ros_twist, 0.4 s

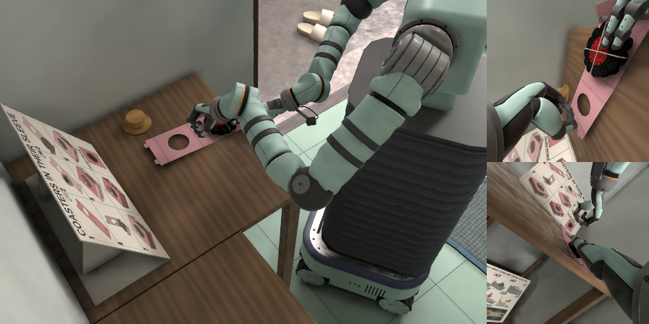R 401 139 776, 37 24 -90, 75 50 44, 25, tips 47 87 63, 23 121 81, 4 129 86. L 515 281 869, 32 47 -82, -83 56 0, 0, tips 15 -33 91, 16 -43 92, 6 -36 62. Base. Camera 63 1024 1906, 23 -55 -80, -93 -37 -2

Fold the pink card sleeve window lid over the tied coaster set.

right_twist: {linear: {x: 0.000, y: 0.000, z: 0.000}, angular: {x: 0.00, y: 0.00, z: 0.00}}
right_gripper: {position: 0.022}
right_thumb: {thumb_x: 0.000, thumb_y: 0.000, thumb_z: 0.000}
right_index: {index_x: 0.000, index_y: 0.000, index_z: 0.000}
right_middle: {middle_x: -0.001, middle_y: -0.006, middle_z: 0.007}
left_twist: {linear: {x: 0.019, y: 0.022, z: -0.033}, angular: {x: -0.44, y: 0.35, z: -0.04}}
left_gripper: {position: 0.020}
left_thumb: {thumb_x: -0.003, thumb_y: 0.045, thumb_z: 0.000}
left_index: {index_x: -0.006, index_y: -0.047, index_z: -0.001}
left_middle: {middle_x: 0.000, middle_y: 0.000, middle_z: 0.000}
cmd_vel: {linear: {x: 0.000, y: 0.000}, angular: {z: 0.000}}
